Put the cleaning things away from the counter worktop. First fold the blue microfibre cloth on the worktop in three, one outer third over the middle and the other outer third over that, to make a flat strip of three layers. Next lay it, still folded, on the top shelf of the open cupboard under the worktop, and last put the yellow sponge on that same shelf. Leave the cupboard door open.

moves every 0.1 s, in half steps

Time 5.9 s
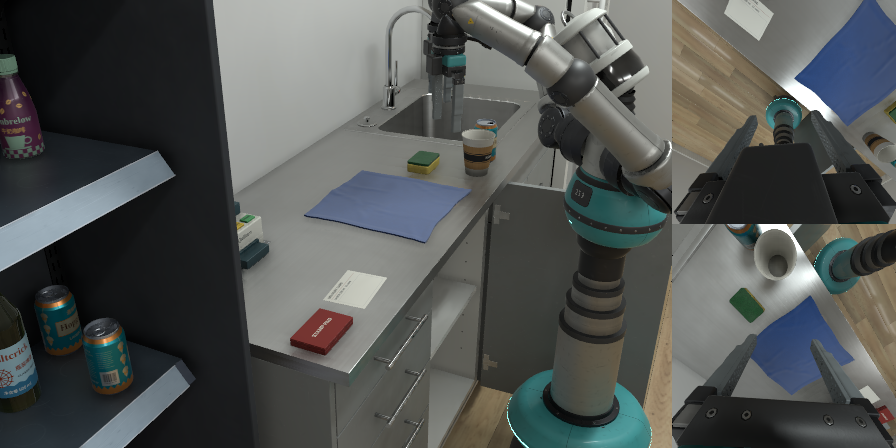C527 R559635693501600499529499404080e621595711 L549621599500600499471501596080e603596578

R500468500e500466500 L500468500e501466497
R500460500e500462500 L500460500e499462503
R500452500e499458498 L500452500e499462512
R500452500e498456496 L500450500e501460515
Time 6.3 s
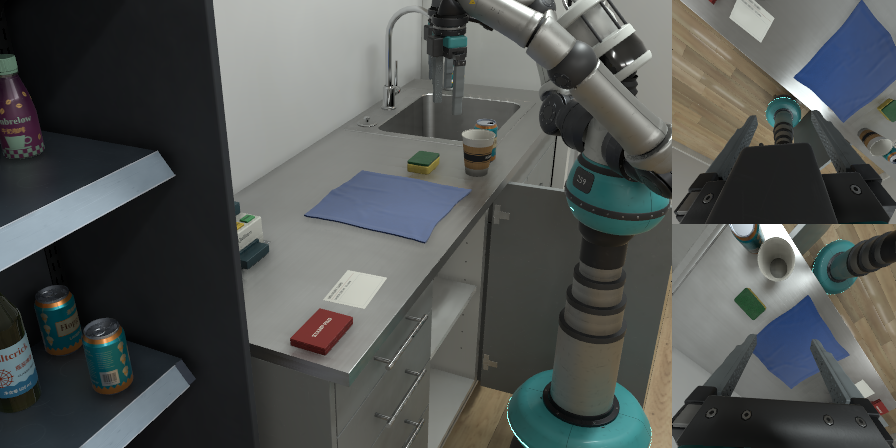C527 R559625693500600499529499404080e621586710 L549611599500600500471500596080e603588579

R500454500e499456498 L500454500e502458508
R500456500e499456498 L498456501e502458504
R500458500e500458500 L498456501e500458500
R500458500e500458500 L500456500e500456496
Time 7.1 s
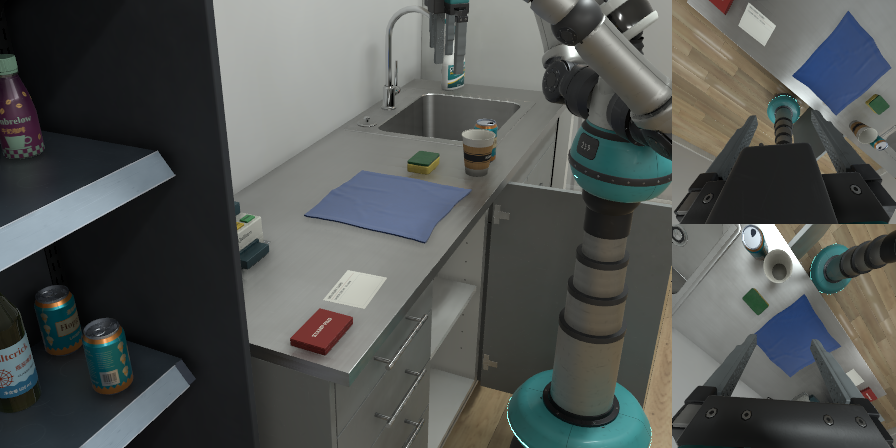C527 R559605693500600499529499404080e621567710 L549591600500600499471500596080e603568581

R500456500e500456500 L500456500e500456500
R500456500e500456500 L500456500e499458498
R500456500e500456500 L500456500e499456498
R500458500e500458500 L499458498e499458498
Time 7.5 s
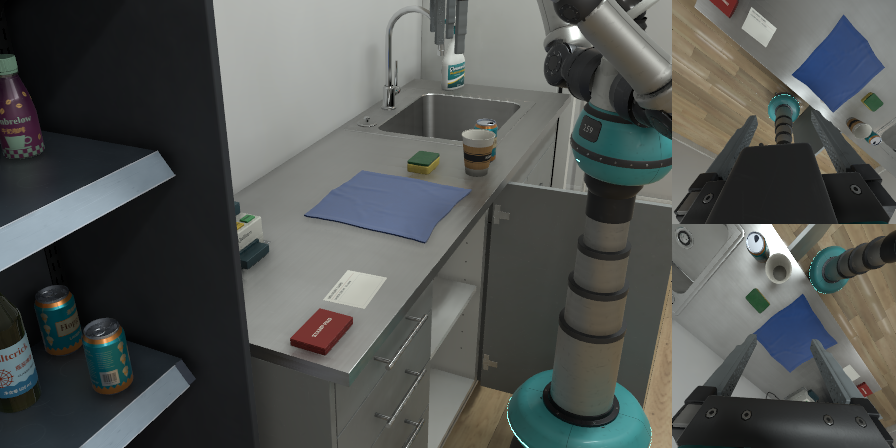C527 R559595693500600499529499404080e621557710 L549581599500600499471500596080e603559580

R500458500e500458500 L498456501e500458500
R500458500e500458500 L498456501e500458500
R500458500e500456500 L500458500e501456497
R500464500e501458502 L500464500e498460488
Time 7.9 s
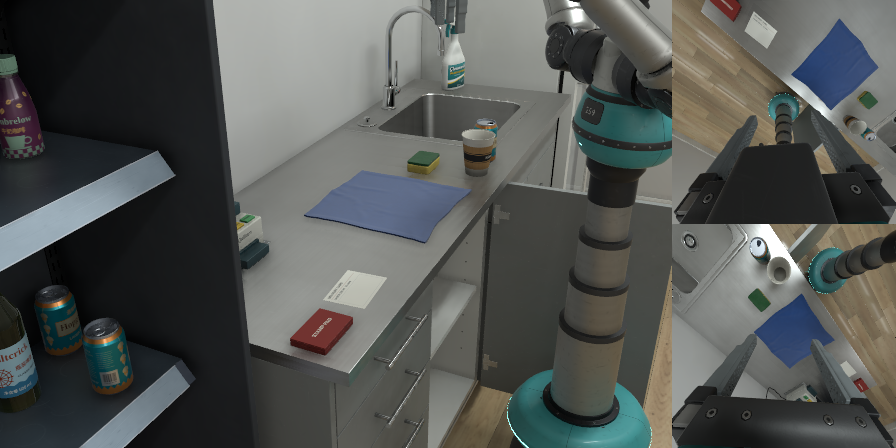C527 R559586693500600499529499404080e621547710 L549572599500600499471501596080e603549580

R500472500e502464504 L500472500e499460482
R500482500e501478502 L500482500e501474488
R500492500 Le501490497
hold
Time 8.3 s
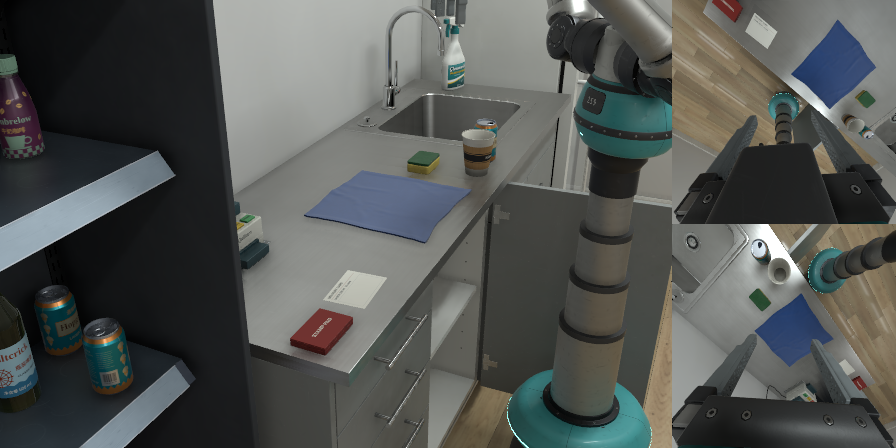C527 R559583693500600499529499404080e621542711 L549569599500600499471500596080e603543578

hold
hold
R495512503501502502500 L498520505499508503500
R489528508500506504494 L498544513497518504494
R483542511498508505500 L498562517498526505500
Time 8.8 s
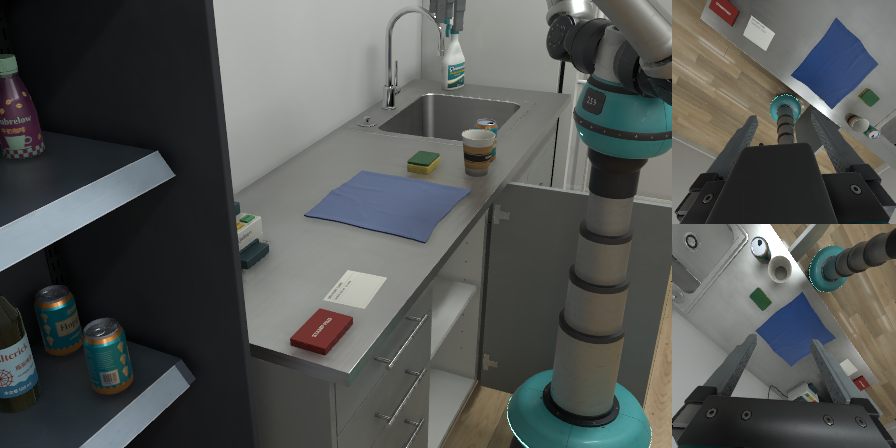C527 R558586694499600500527500404079e621543712 L549574601498600498477501597075e604542574

R482548514499508507490 L497574524498532508495e509494461
R481552515500508509500 L498580526498534508500e505500470
R479554516499510507496 L497582524498536508496e496506475
R477554517499510507500 L495584525498536508500e490512478
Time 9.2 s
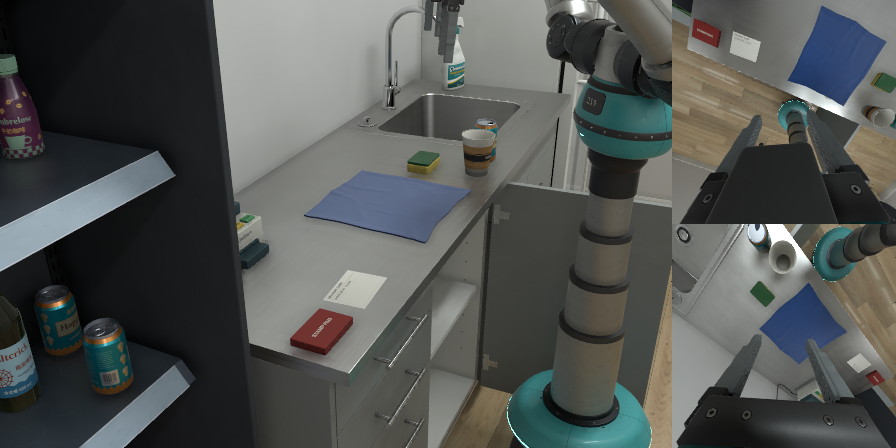C527 R553598697494600499520501402065e621548716 L548591606492600497503503600066e605542566

R476556515500510509496 L495586525496536509496e487514484
R479556516500510509500 L496584527496536509500e484518491
R481554515499510507496 L496584527498536508496e482520496
R479554516498510508500 L496584527498536508500e481522499
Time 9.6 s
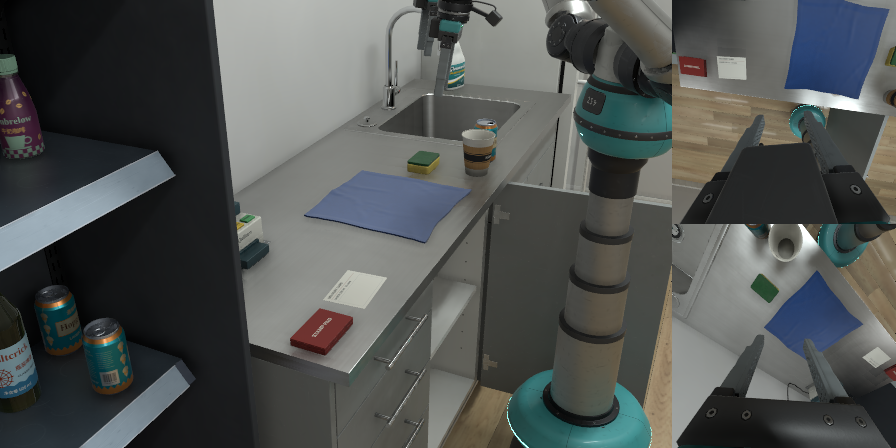C527 R549610700488599500513501401057e620553720 L547610612484599497530507595058e601546564

R479556516500510509496 L495584525498536508496e479524502
R479556516500510509500 L498584526496536509500
R479554516500510509496 L498584526496536509496
R479554516500510509500 L496584527498536508500
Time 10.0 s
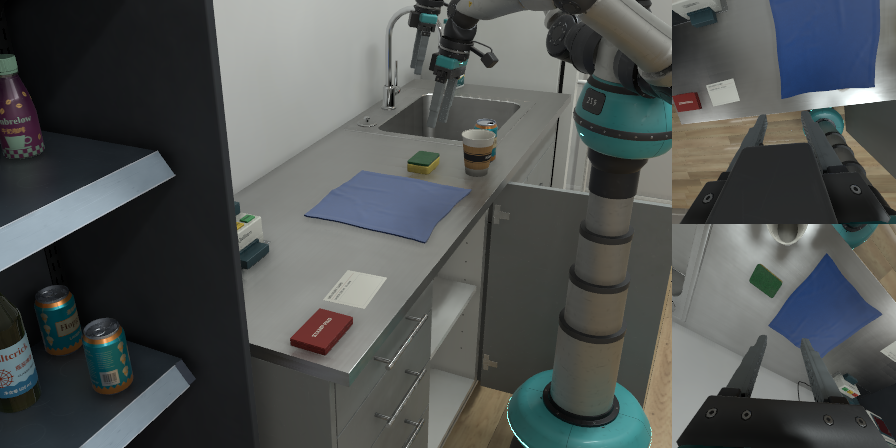C527 R544623704481598500505501400049e619557723 L546629618477597499555513583050e596552565

R478554514499508507496e489512506 L496584527498536508496e475532518
R478554514499508507500 L496584527496536509500
R479556516500510509496 L496584527496536509496
R479556516500510509500 L497584529498536508500
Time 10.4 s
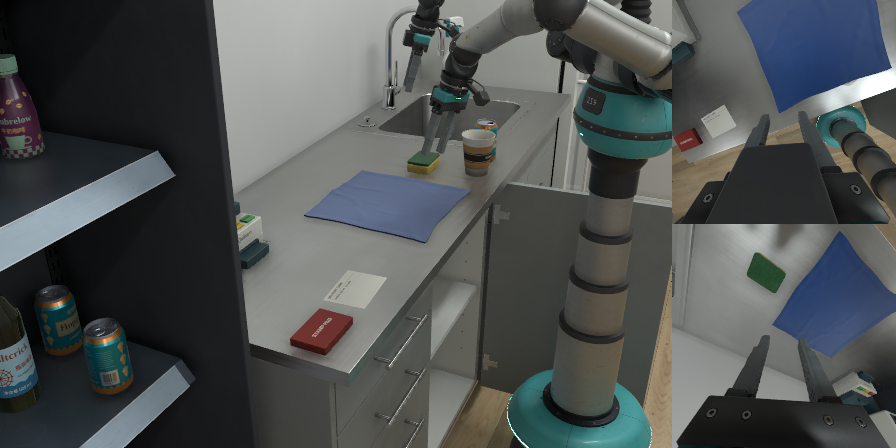C527 R539635707476597502498501400041e617561724 L545648624472596504574519564042e591560569

R479554516499510507496 L496584527498536508496
R479554516499510507500 L496584527496536509500e474560516
R479556516500510509500 L498582530498534508497e473578501
R476556515500510509500 L506574537502528508500e477586494
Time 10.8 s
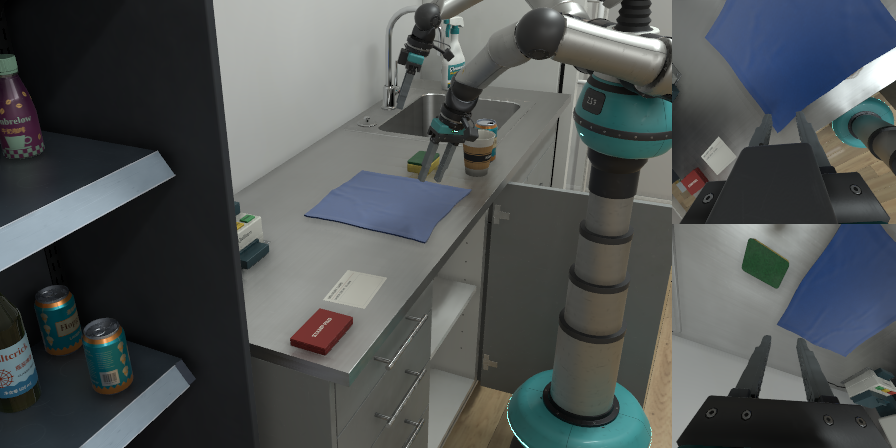C527 R534648710470595503490500400037e613566726 L544667631468594509588525541035e585574572

R474556511500512509497 L515564544506522508500e484576500
R472558508501514506500 L527552558514510506500e489572501
R467560506501516506500 L538538571522500502500e493566504
R462560502501516506500 L549528578530492500500e496554514
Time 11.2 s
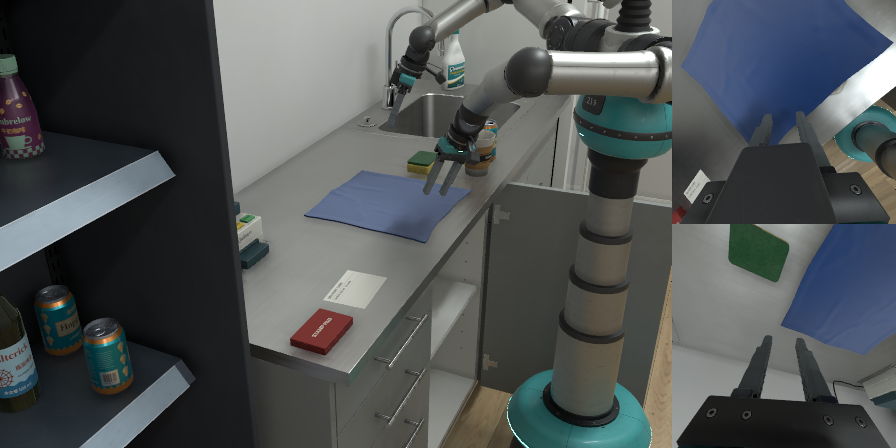C527 R528661712466594507480500402034e606575727 L549679643466591522590525536035e582591573

R462560500501516506500 L556520588533486498500
R464562501503516505500 L559518589533484498500
R463562504503518505500 L558516587533484498500
R465560503503518505500 L556516588533486498500e515590519
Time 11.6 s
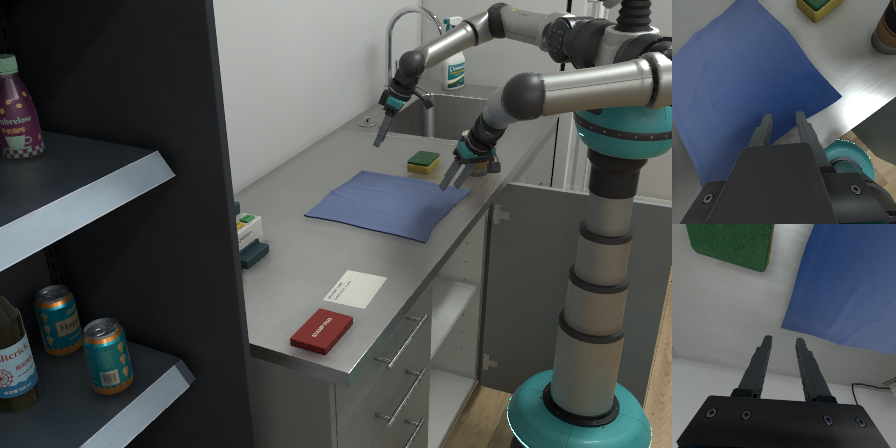C527 R519674712464592512468500405034e602599728 L562683663463584540585513550035e583604577

R467556502503516505500 L552514581531486499500e523598517
R470548500503512505500 L543510568527488499500e526584518
R478538501503510505500 L533508553522490499500e526568515
R487520500502506504500 L519504531e518542508
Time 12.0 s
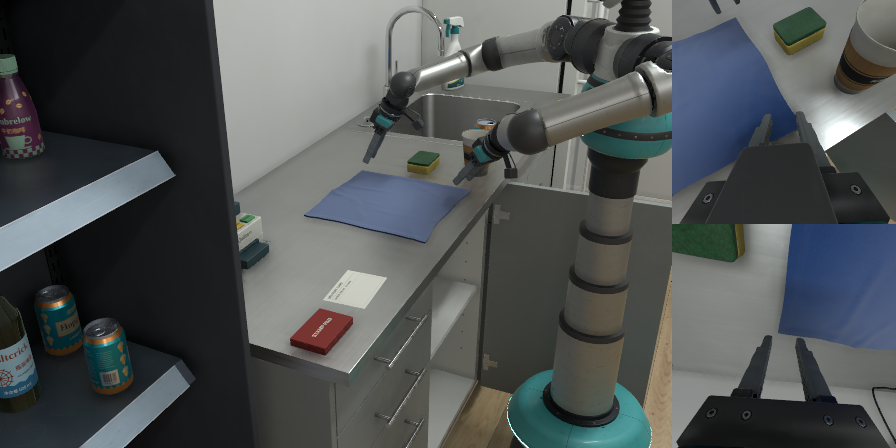C527 R513685713462591517458500409034e599617723 L571686678460575553580501560035e588622582

Le506516503
hold
hold
R499512498 L498510501
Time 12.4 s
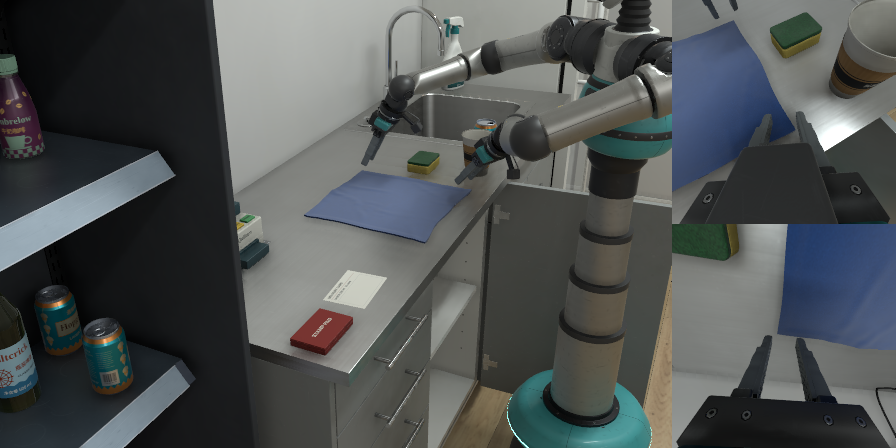C527 R512686712462591518457500410034e598618723 L572686679459574554580500560035e589625582

R499524498 L496522502
R499530498 L496524502
R499528498 L496522502
R499528498 L497522504e515526499
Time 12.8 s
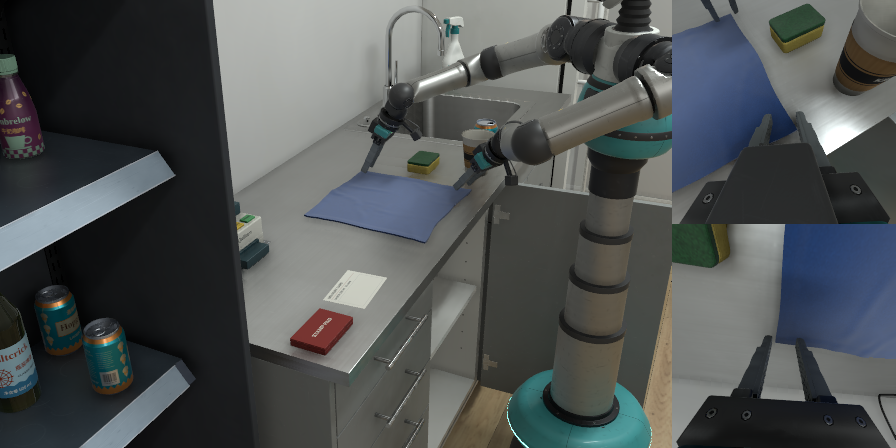C527 R512691712462591518458500409034e598622721 L571690679460574554580500560035e590627583

R497526499 L496520502e517530498
R497516499 L497512499e508516498
L499510498e502506499
Le502502499
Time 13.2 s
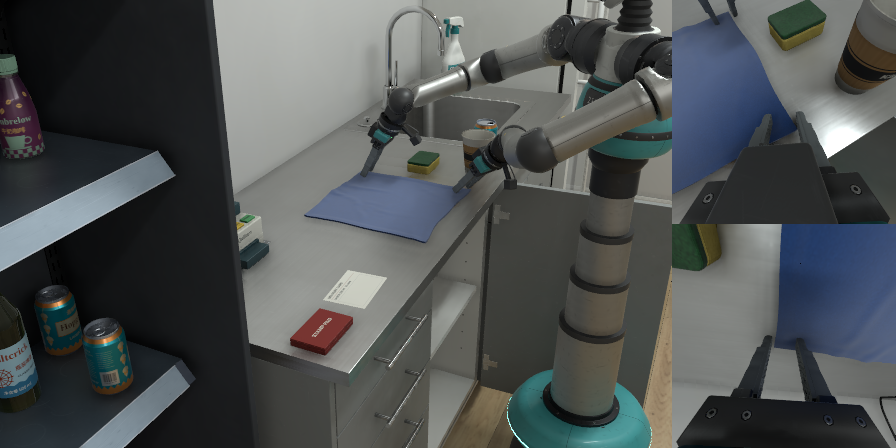C527 R512694712461590518458500409034e598623720 L571692680459574554580501560035e592631583

hold
R502510499499500498496 L497510499499498498495
R501510497 L496508497
R499510498501500497490 L499508498501500497492
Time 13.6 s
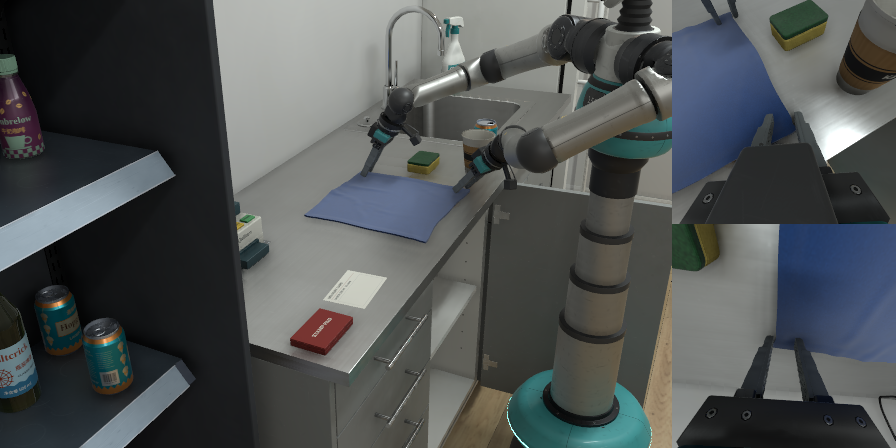C527 R511694711461590517457499409030e598623720 L571692680458573554580501560030e592631583

R501510497 L496508497
R501510497501500497492 L498508496498500496493
R500510496 L495508496498500496500
R501508497501500497493 L495508496499500498494
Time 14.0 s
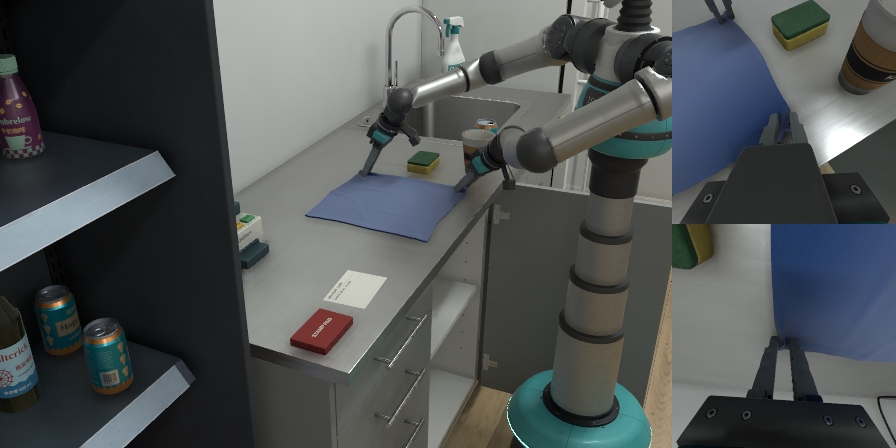C527 R511694710461590517458499409016e597624719 L570692679459573554580501560015e592631582

R500508496 L494508494
R501508497501500497497 L497508495499500498496
R500508496 L494508494
R499508494 L495508496
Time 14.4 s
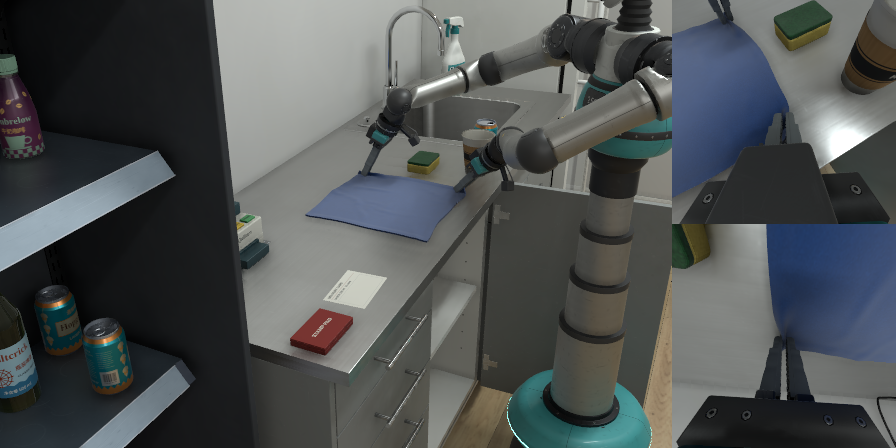C527 R510694710461591518458500409005e597625719 L569692678459573554580501560005e592631581

R499508494 L494508494
hold
R500508496500500500490 L494508494
hold
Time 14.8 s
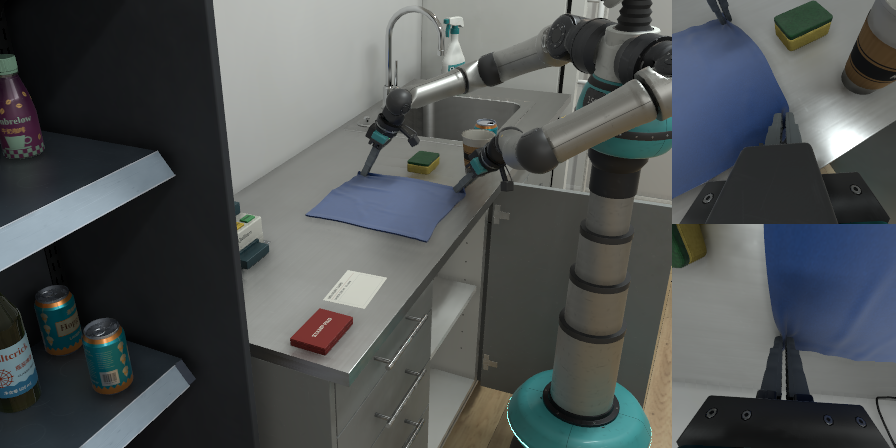C527 R510693709461590518457500409004e596625718 L569692678459573555580500560005e592631581

hold
hold
R496492493501500497500 L494492489500494496500
R492474486504502498500 L491474482501486493500
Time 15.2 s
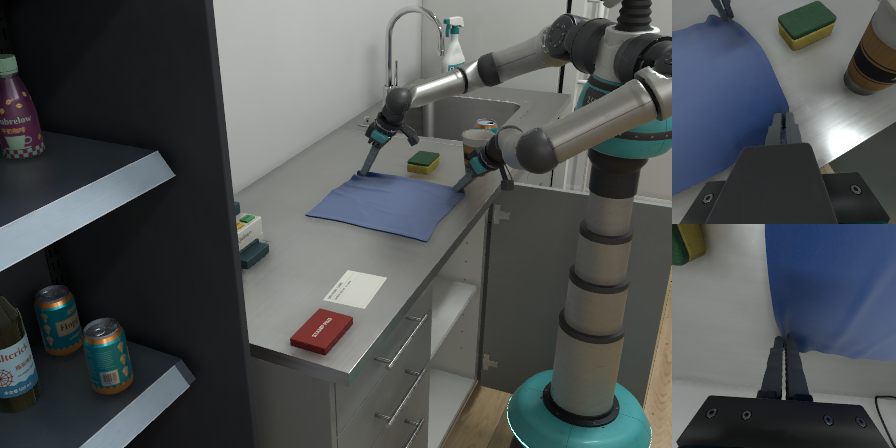C527 R509692708462590519457501410003e596625718 L568691677459574553578499562005e592630580

R487462475506502499500 L488458477501482493500
R482454467506502499500 L486454469501482493500e488478477
R475458457506502499500 L479460457502480492500e488478465
R470468448509502500500 L472470447503478494500e493484456
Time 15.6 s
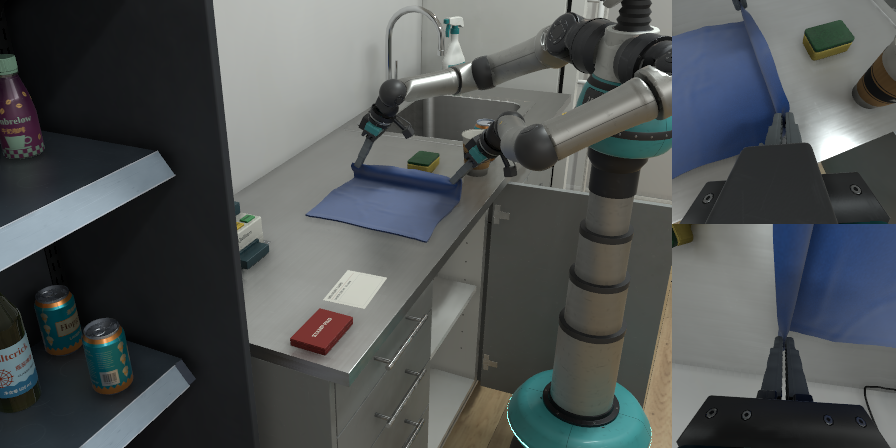C527 R505683700462590524456506410003e591626714 L564682669455575548568493573005e589627574

R467482443509502500500 L469480442503478494500
R466492441508504498500 L469492437504480491500
R468504440508504498500 L467506438502480492500
R468516440509502500500 L467516443502478492500
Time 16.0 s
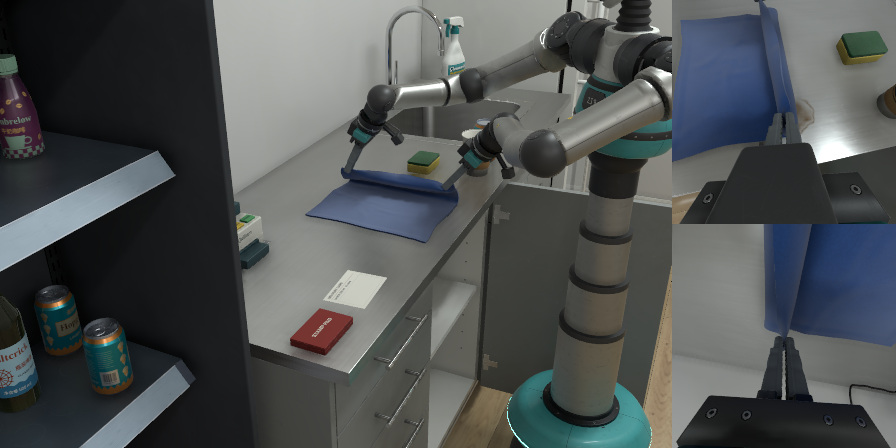C527 R498682686464588530454512412003e581631701 L557681655452577543555488583005e590626564

R473530449509502500500 L473528449502478492500
R477538458507502501500 L476538456503478494500
R483538468507500501500 L482540467503480494500
R489534479507500501500 L490534478503484494500
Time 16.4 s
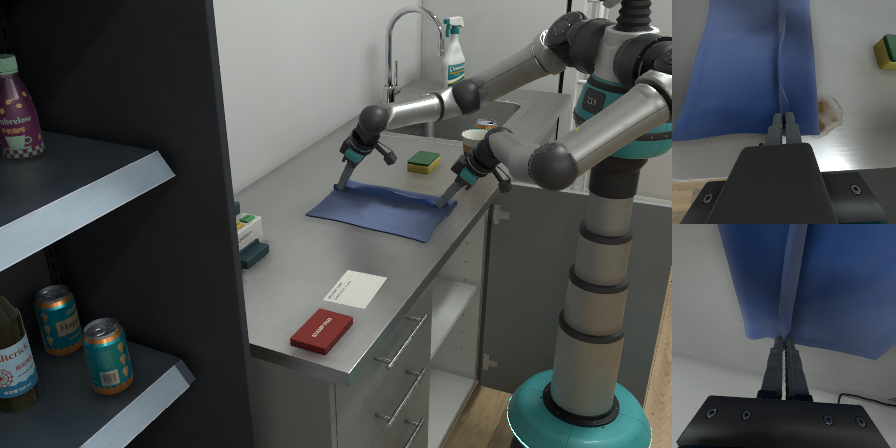C527 R493690678464586536453517413003e575634689 L552689646450578537540483590004e593630559

R494520489 L495518491501490497500e504506500
L499506498
hold
hold
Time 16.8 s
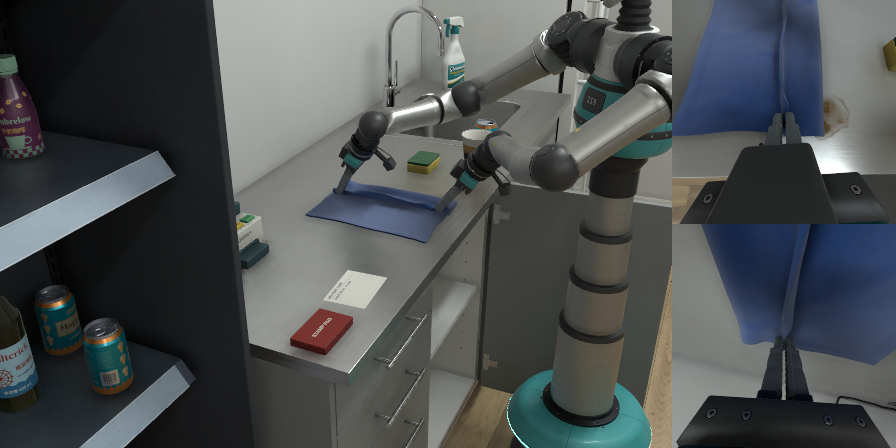C527 R493691677464586537453517413003e574635686 L552690646450579536538483591004e594631559

R498502496500502500510 L498500496500500500507
R496502493500502500519 L496500493500500500518
R494500489 L494500489
R494500489500500500517 L494500489500500500515
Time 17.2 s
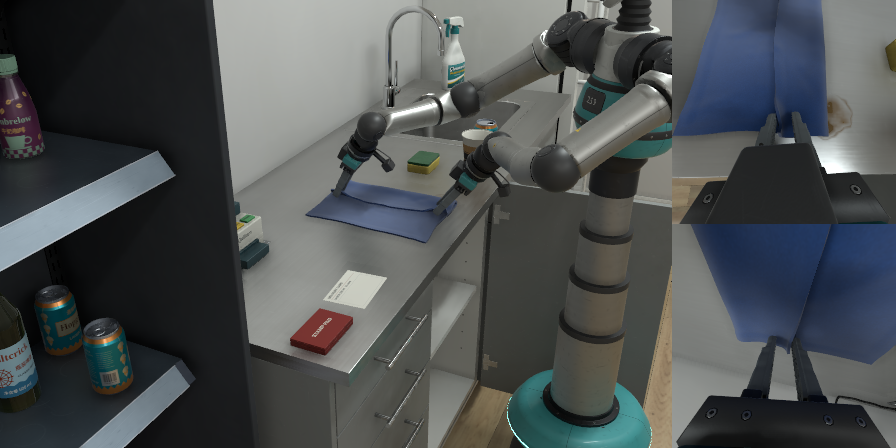C527 R492691675464586537452517414027e574635684 L551690644450578536538483591027e594631558

R494500489 L495500491
R495496491 L495496491
R495480491 L495480491
R494464489 L494464489
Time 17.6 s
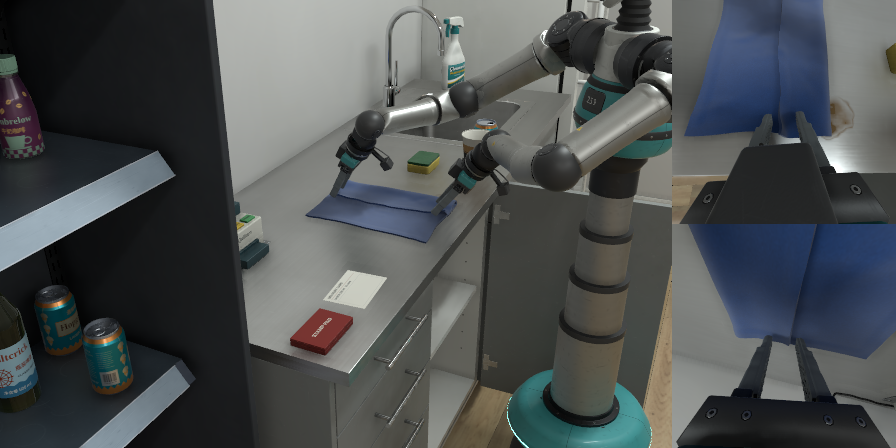C527 R491688673464586537452517414034e572634683 L550687642450578536538483591034e594630556

R490456481499498503500 L490458481497502499500
R483462468496498505500 L483464464495504498500
R474478451493498508500 L475482445490506498500e494460463
R467496438492498511500 L469500430487508500500e499462460
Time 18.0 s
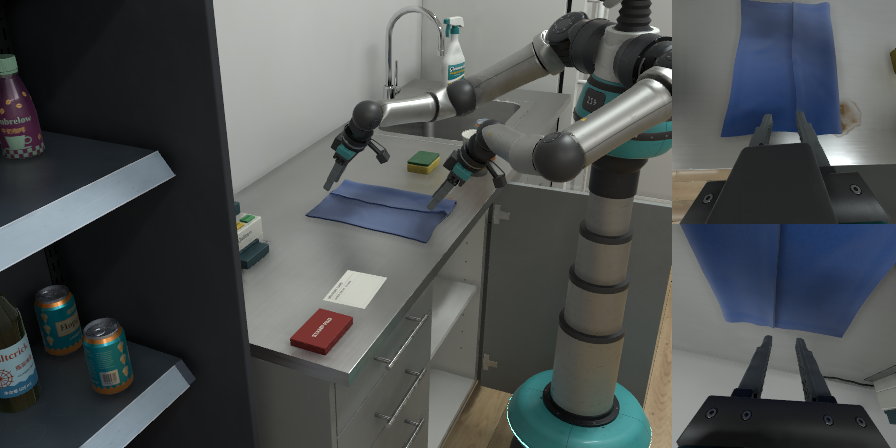C527 R486682665460585533453512412034e570632680 L545681632451581533541488590034e592622550

R462510429491498514500 L466512420484508500500e504468461
R461516428491498514500 L465520419483508498500e506472465
R468520436492496511500 L468522428483508498500e503476476
R475516450492498511500 L475518445486506499500
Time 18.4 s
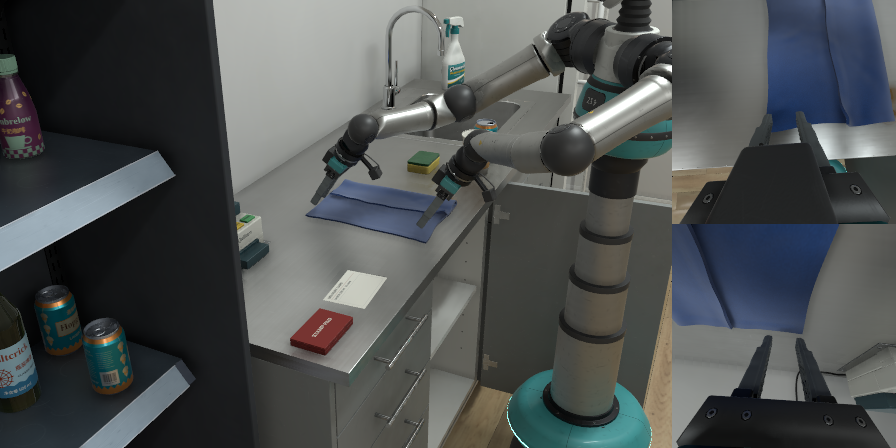C527 R478685650452583527454502411034e567632668 L538685616454585526546498589034e593616542

R486510474 L486508469
hold
hold
hold
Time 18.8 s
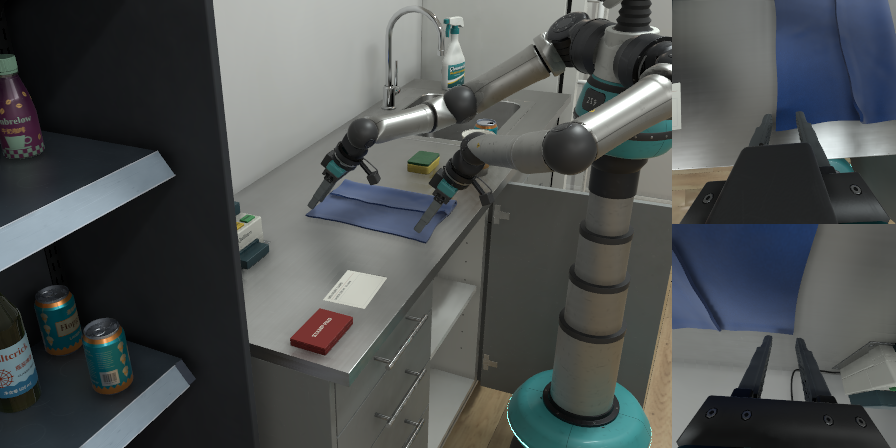C527 R477686648450583526454500411034e567632665 L537686613454586524547500588034e594615541

hold
R502500499
R500508500 L498508501
R498524501 L498522501
R497536499 L497532499
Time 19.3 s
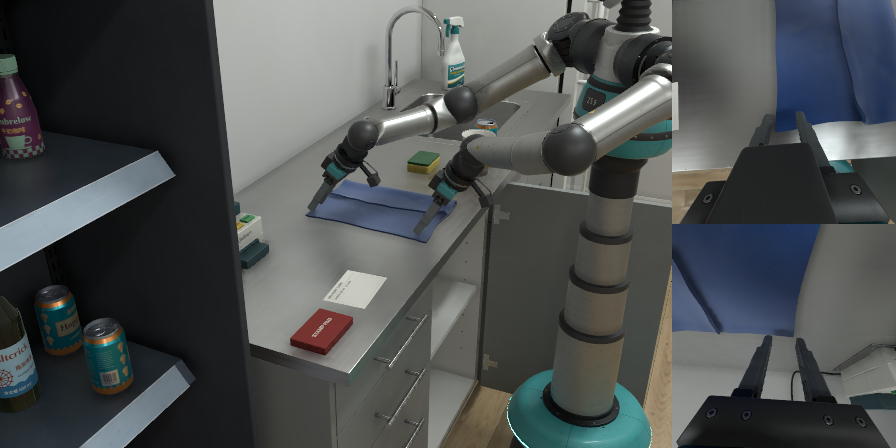C527 R477688648450583526454500411034e567632664 L537688613454586524547500589034e594616542

R496538500 L496534500
R498528501 L496526500
R500512500
hold
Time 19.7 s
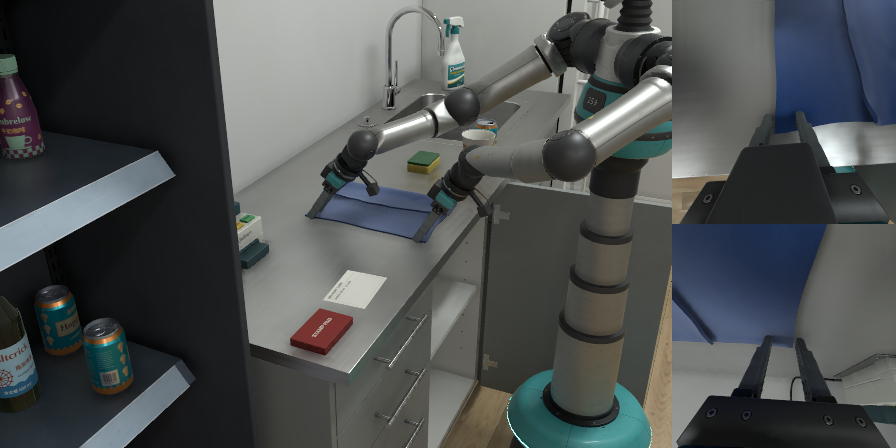C527 R476693648449582526454500411034e567633661 L536693614454585525547500588034e594619543

hold
R501512502499500498495 L500506500499500498495
R502512504499500498490 L501506502499500498490
R504510503 L502506504
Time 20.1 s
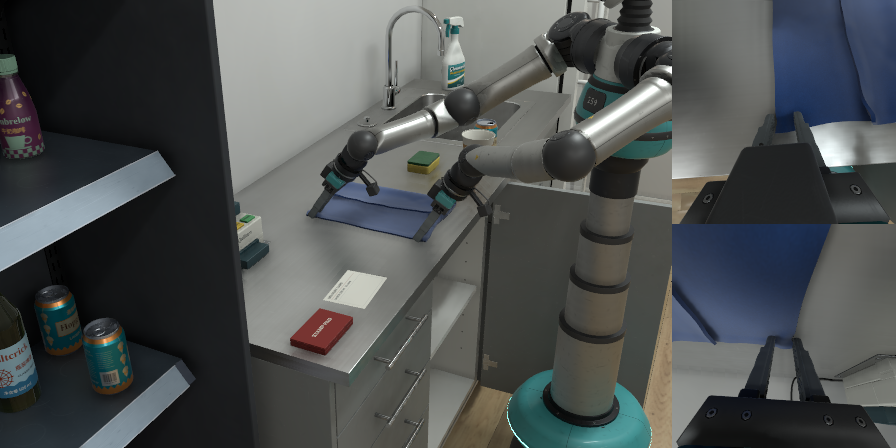C527 R476693648449582527454500411026e567633661 L537693614454585525547499588028e594619543

R505510504497500499490 L501506502497498499490
R506510506499500498490 L502506504498500501490
R506510506498500496494 L503506501498500501494
R506508506 L504506503
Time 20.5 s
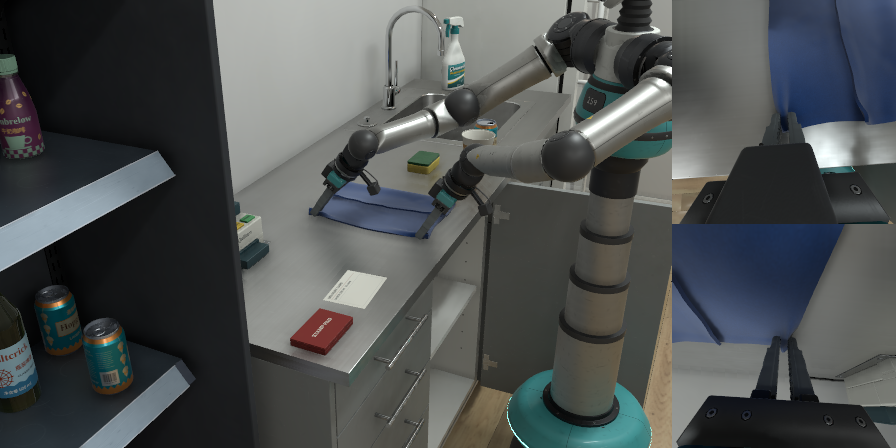C527 R477693649449582526454500411010e567633663 L537692615454585525547500588010e594620544

R504508507499500498496 L504506503499498498496
R505508509 L505506504
R504508507 L503506505499500498500
R505506509 L505506504
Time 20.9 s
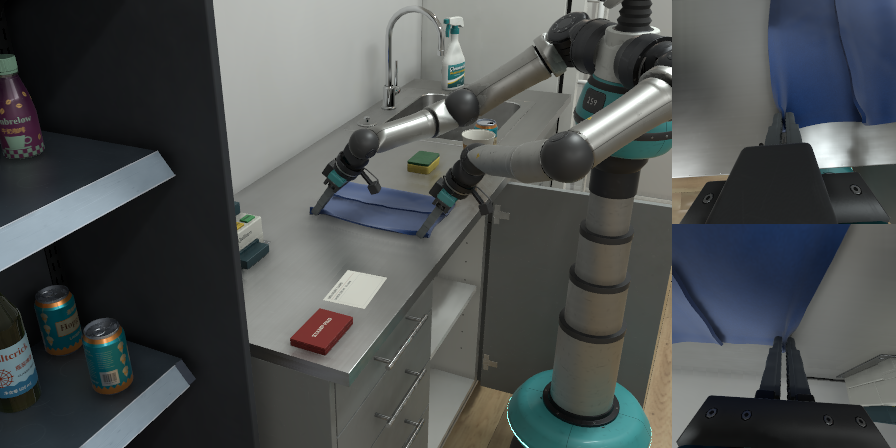C527 R477693650449582526454500411006e568634665 L538692616454585524546500589005e594620544

L505506504
R503506505499500498490
hold
hold
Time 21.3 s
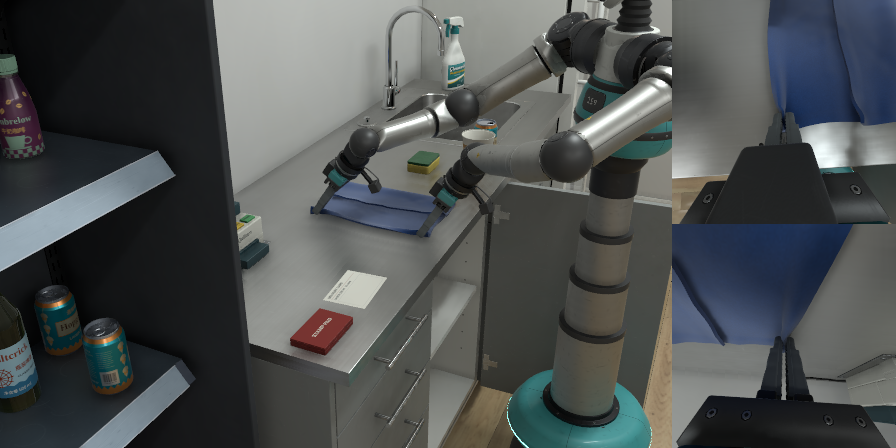C527 R478693651449582525454500411004e568634666 L538692616454585524546500589005e594620545

R505490509498502501500 L506492506497500499500
R508474516 L509476513496502500500
R511460524496504502500e505496547 L512460523495502503500e487476509
R515454528494504501500 L517454527496502505500e485476515
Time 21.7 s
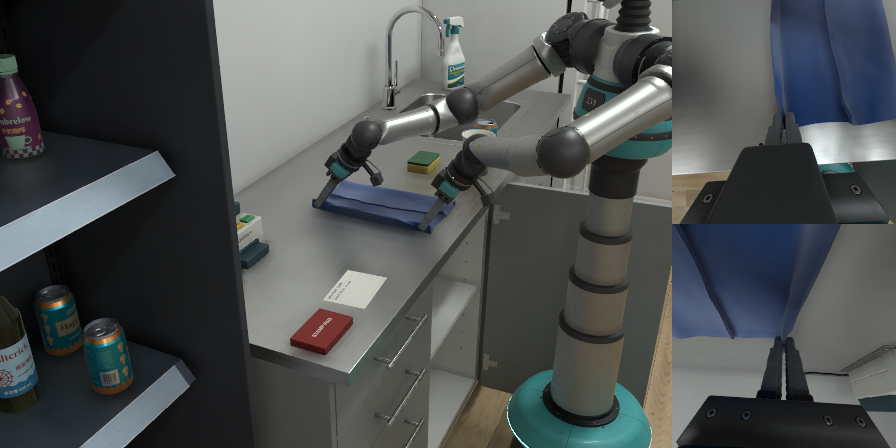C527 R479688654449582525453498412004e569635672 L540688619453585523547503588005e592618546

R519460540494504501500 L523460538496502505500e485486524
R524466549495504503500 L527466547496502505500e484492534
R527474554495504503500 L532476551495502503500e483494541
R530482556495504503500 L531484554495502503500
